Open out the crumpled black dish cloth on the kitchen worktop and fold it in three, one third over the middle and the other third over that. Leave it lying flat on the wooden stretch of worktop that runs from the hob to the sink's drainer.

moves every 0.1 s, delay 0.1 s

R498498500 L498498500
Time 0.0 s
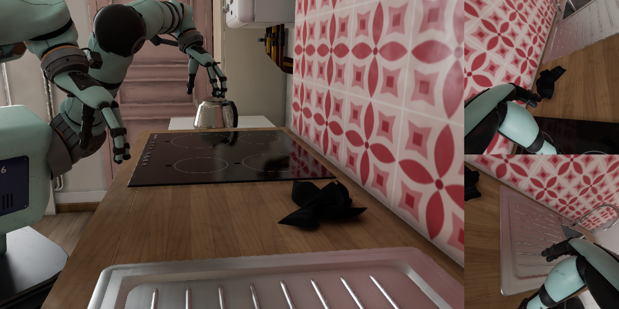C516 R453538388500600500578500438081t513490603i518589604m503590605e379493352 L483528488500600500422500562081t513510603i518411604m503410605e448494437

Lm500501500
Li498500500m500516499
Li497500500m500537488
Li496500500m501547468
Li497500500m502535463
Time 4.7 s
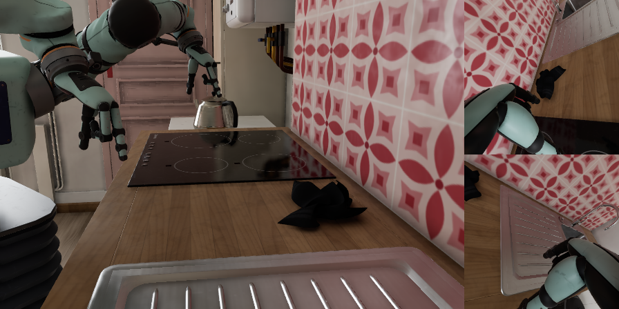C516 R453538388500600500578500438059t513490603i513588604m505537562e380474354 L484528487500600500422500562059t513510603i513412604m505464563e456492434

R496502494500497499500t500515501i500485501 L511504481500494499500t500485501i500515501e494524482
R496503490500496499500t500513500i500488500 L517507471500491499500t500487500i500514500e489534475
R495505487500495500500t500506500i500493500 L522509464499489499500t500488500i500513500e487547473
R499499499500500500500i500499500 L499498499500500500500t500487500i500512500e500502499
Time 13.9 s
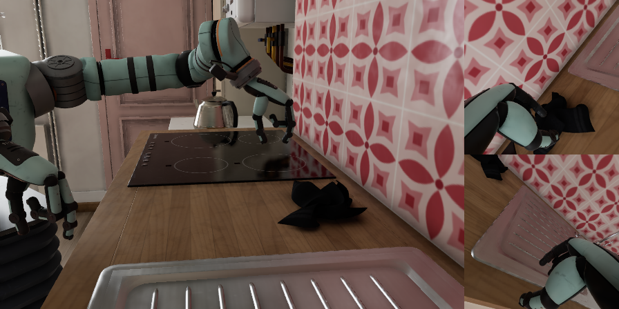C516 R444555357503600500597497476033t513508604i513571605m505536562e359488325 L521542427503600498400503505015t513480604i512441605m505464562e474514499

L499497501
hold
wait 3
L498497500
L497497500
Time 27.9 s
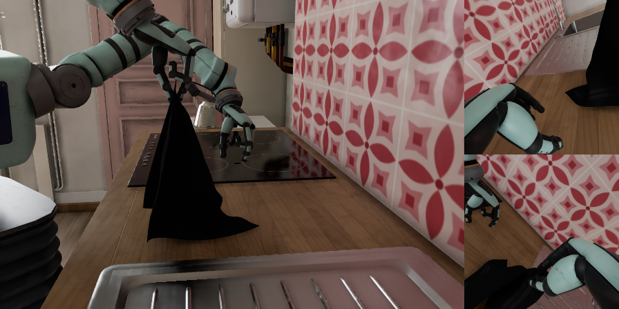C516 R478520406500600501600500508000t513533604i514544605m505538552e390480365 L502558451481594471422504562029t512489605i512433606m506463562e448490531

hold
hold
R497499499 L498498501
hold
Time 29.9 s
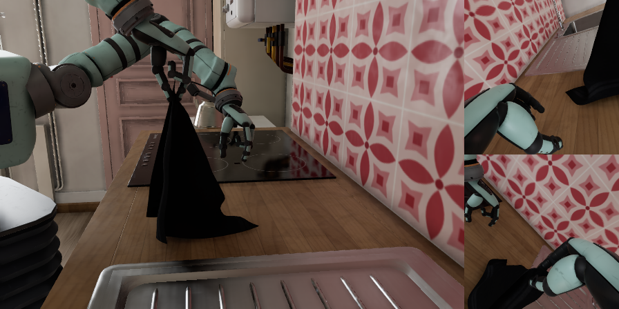C516 R478520405500600501600499508000t513533604i514544605m505538552e390480364 L502558451481594471422504563029t512489605i512433606m506463562e448490531

hold
hold
hold
hold
hold
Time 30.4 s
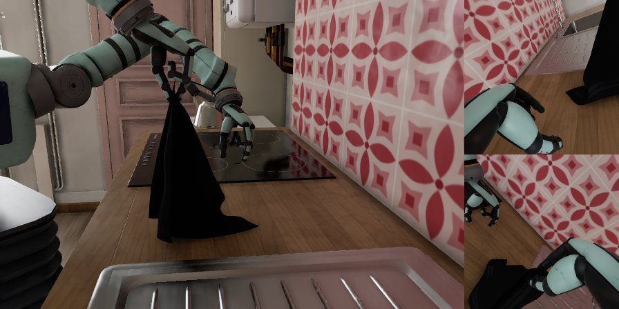C516 R478520405500600501600499508000t513533604i514544605m505538552e390480364 L502558451481594471422504563029t512489605i512433606m506463562e448490531

Le501506503
hold
L496499499501500500500t500494500i500506500e502507503
R499498498501501500500 L492500496503499498500
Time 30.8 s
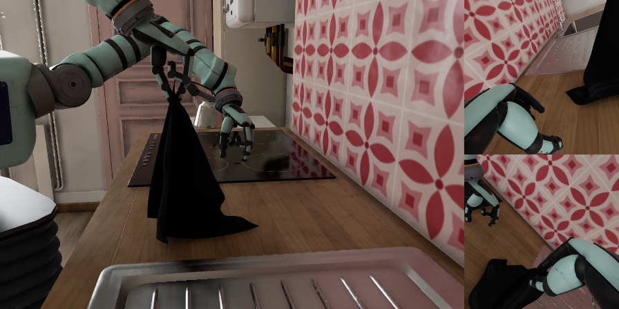C516 R478520405500600501600500508000t513533604i514544605m505538552e390480364 L501558451481594471422503563028t512489605i512433606m506463562e448492531

R500498497502502501500 L486502490506499496500t501497500i501503500
R501498495504503501500 L479505484510499495500t501490498i502510498m500500499
R502498494505503500500 L474506479512499493500t500499500i500501500m499500500
R503497493506503500500 L474505478513497490500
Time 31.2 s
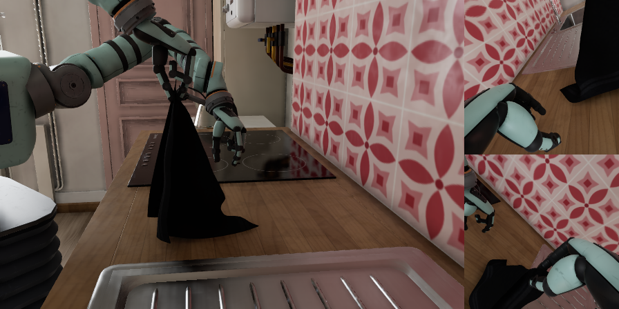C516 R479520404499600505600500504000t513533604i514544605m505538552e391482364 L495560446487598483422500562016t513481604i514442605m506463562e452501533

R504498494506503500500 L474503476513497489500m500500501
R504498494506503499500 L472502473514498490500
R503497493506503499500 L470502471515499490500
R502497493506503500500 L470501471515499490500
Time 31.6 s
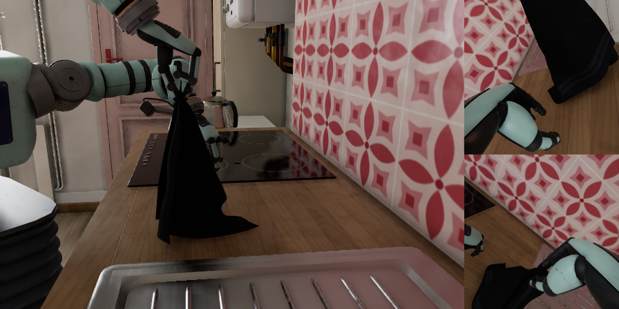C516 R481519402500599514600500500000t513533604i514544605m505538552e391484362 L484563436502600502419501559020t513483605i513439606m505463563e466524520

R502497493506503500500 L471500472515499490500
R502497494506504499500 L472499472515499490500
R503497495506504499500 L474498471515499490500
R503497494506503499500 L475497470514500490500e510474427
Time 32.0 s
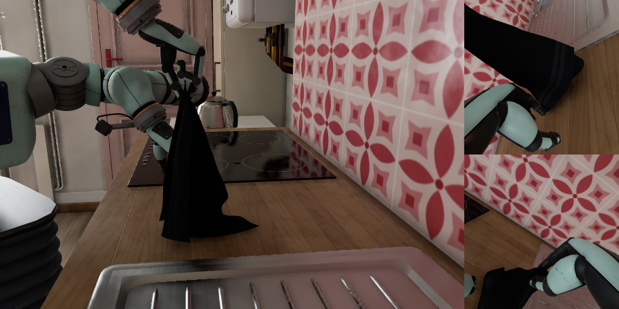C516 R483519399501598522600500495000t513533604i514544605m505538552e391485360 L474563425515596521419500558020t513483605i513438606m505463563e475527499

R503498493506503499500 L475496469514501490500e501460426
R503498494506503499500 L476496469514500490500e492454427
R502498495505503499500 L479495469514500490500e481455429
R501497496504502499500 L483494468514501490500e473460435
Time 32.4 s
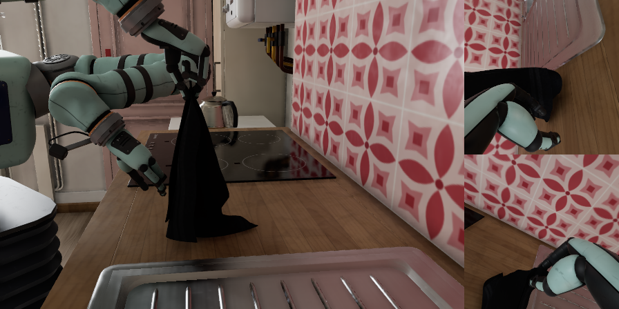C516 R486518396503595532600500490000t513533604i514544605m505538552e392488358 L463563410531584544419500558020t513483605i513438606m505463563e473505458

L487493468513502490500e469470443
R498499500501501500500 L492493468512503491500e470480454
L498493473509503493500e477490468
L502495481505503496500
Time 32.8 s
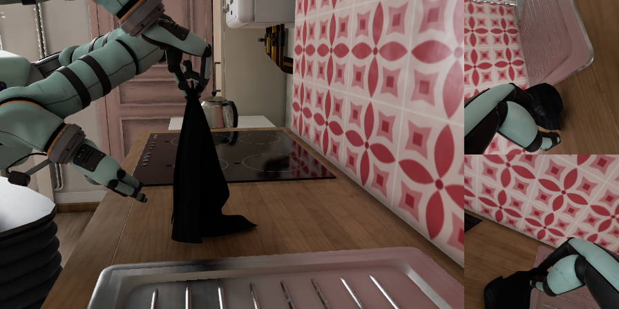C516 R486518396504594534599500488000t513533604i514544605m505538552e392489358 L459560396544568558420500561020t513483605i513438606m505463563e460494437

L503497490503502498500
R500498502 L502497496
hold
R498498501
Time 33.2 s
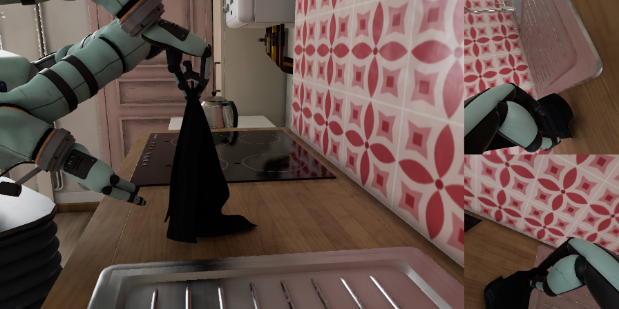C516 R486518396504594534599500488000t513533604i514544605m505538552e392489358 L461559392547564560421500562020t513483605i513438606m505463563e459495435

hold
hold
hold
R499499501 L500499501
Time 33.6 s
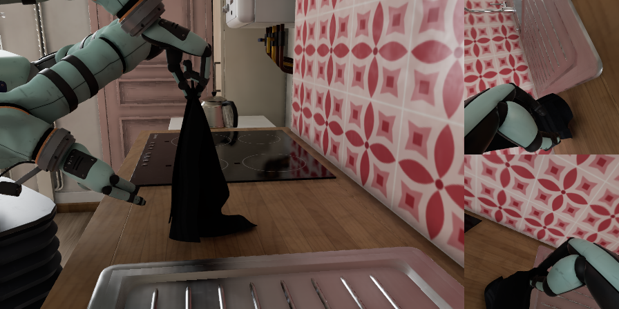C516 R486518396504594534599500488000t513533604i514544605m505538552e392489358 L460559392547564560422500562020t513483605i513438606m505463563e459495435

L500500501
hold
hold
hold
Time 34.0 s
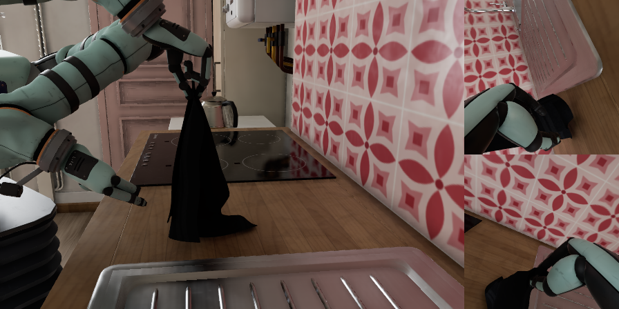C516 R486518396504594534599500488000t513533604i514544605m505538552e392489358 L461559392547564560422500562020t513483605i513438606m505463563e459496435

hold
L499498500
L500498498500498500500
L504499495500494500500
L507500491500489500500
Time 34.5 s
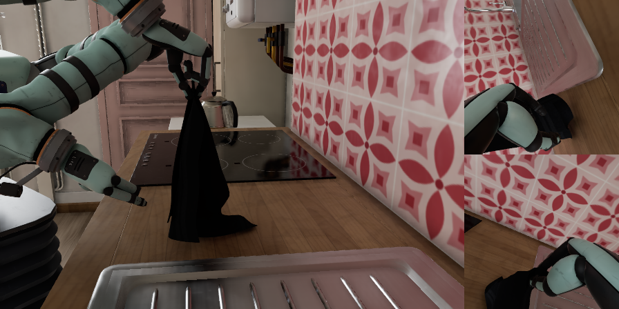C516 R486518396504594534599500488000t513533604i514544605m505538552e392489358 L461559392546564561420500560020t513483605i513438606m505463563e458496434

L510500488500484499500
L513500487500482499500
L516501488500482500500e487508483
L519502492499484500500
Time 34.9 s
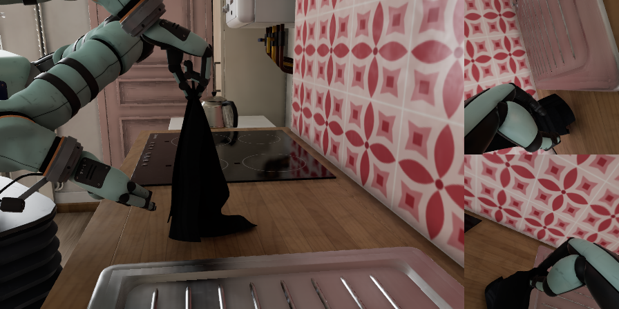C516 R486518396504594534599500488000t513533604i514544605m505538552e392489358 L466560387529564571408499538020t513483605i513438606m505463563e452497427

L519503497499486500500
L514503504500490500500
L507502511500496499500
L501501516499499499500
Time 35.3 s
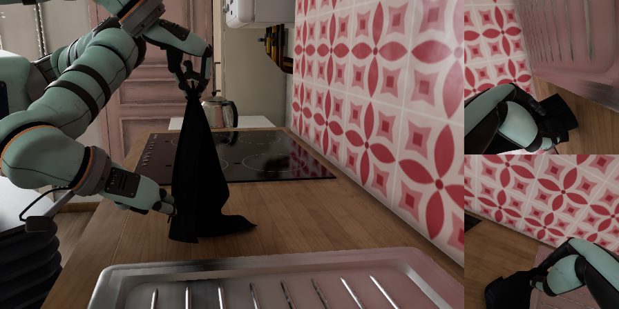C516 R486518396504594534599500488000t513533604i514544605m505538552e392489358 L473562386515564575402499520020t513483605i513438606m505463563e452500426

L499501517
L499501516
L499501512
L500500508
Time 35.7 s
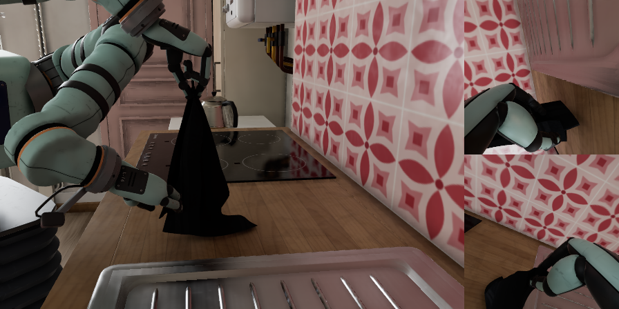C516 R486518396504594534599500488000t513533604i514544605m505538552e392489358 L474563393516565575402500520020t513483605i513438606m505463563e455497430

L499499504
hold
hold
Lt500494500i500507500
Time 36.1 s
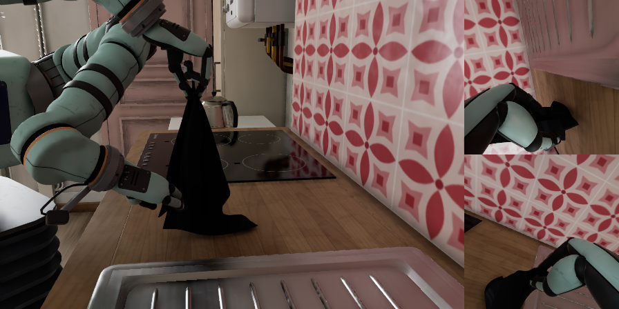C516 R486518396504594534599500488000t513533604i514544605m505538552e392489358 L474563394515565575402500520020t513483605i513438606m505463563e455496430

hold
Lt500494500i500507500
L500499500t500495500i501507500
Lt500496500i501507500
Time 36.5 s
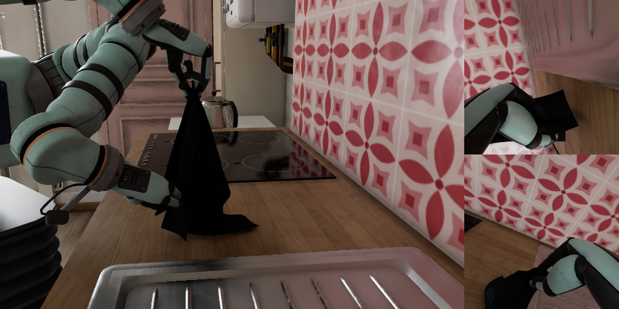C516 R486518396504594534599500488000t513533604i514544605m505538552e392489358 L474563394515564575402500520010t513477605i513445606m505463563e455497430

L499498501t500496500i501507500
Lt500495500i501507500
Lt500495500i501507499
Lt500495500i501507498
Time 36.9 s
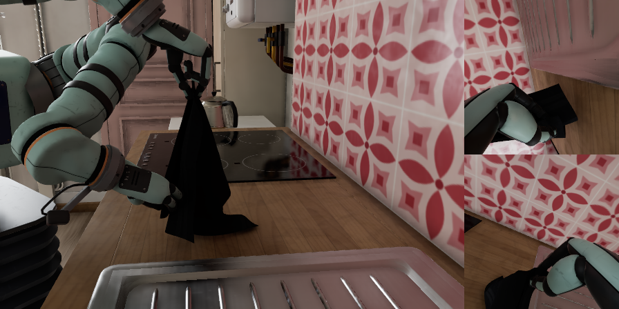C516 R486518396504594534599500488000t513533604i514544605m505538552e392489358 L474563394515564575402500520001t513472605i514453606m505463563e455497430

Lt500494500i501507498
Lt500494500i500504499
Lt500493500
Lt500493499i500502499
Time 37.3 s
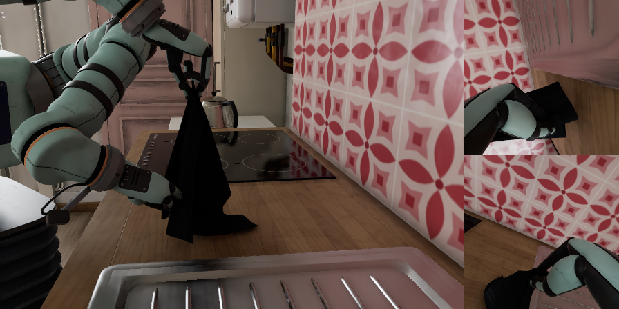C516 R486518396504594534599500488000t513533604i514544605m505538552e392489358 L474563394515564575402500520000t512469606i514456606m505463563e455497430

L500498500t501486495i502512495m500500499
Lt503477490i504521490m500500497
L500499500t504470486i506527486
Lm500500497
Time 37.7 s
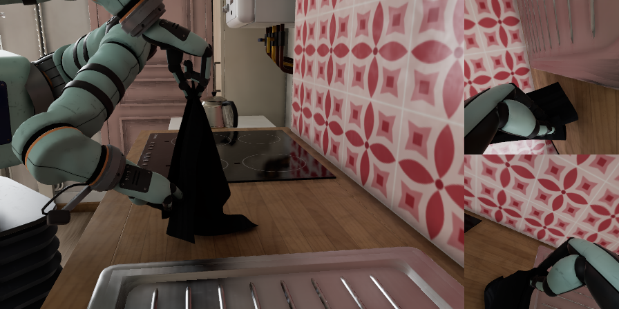C516 R486518396504594534599500488000t513533604i514544605m505538552e392489358 L474563394515565575402500520000t512469606i514457605m505463561e455497430

Lm500500497
L500498501
Lm500500497
hold
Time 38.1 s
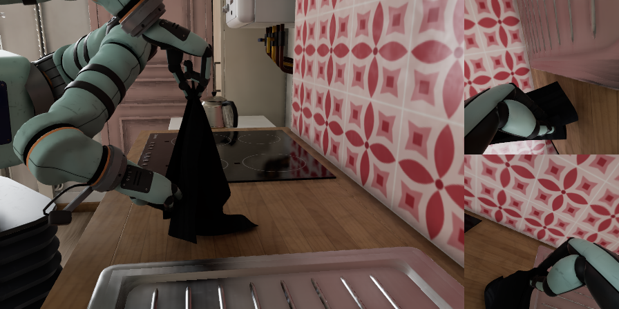C516 R486518396504594534599500488000t513533604i514544605m505538552e392489358 L475563394515565575402500520000t512469606i514458605m505463557e456497430

L497498501500501500500m500500497
L493497502500503500500
L487497503500505500500m500500498
L484496504500506500500m500499498
